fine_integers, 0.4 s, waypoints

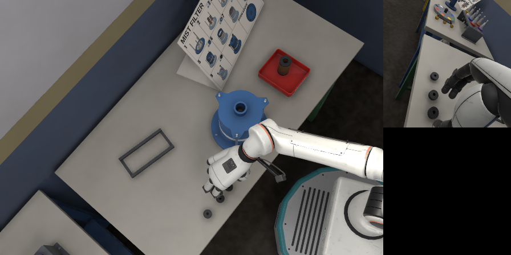R 550 57 942, -1 0 -100, 71 70 0, 61, tips 22 25 177, 33 107 178, 9 107 178, -14 57 94, -30 55 85. Camera 474 298 2308, 18 -27 -95, -95 -29 -9
54953,5681,94159,-12063,-28922,28,6055,2154,2547,17664,3346,10749,17808,876,10716,17792,-1436,5734,9398,-3040,5537,8475

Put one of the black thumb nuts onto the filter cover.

54909,5713,91585,-12097,-28953,-3,6039,2158,2552,17665,3343,10752,17806,874,10719,17788,-1442,5712,9339,-3012,5540,8479
